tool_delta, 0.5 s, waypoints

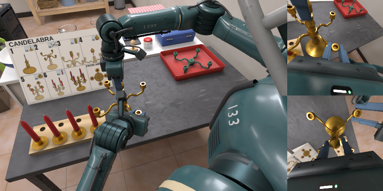R -97 415 461, 1 100 0, 8 0 -100, 39. L -32 473 380, 25 57 78, 95 0 -31, 23. Base. Camera 635, -2 71 70, 100 3 0

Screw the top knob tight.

R500500500501499500489 L500500500500500500478
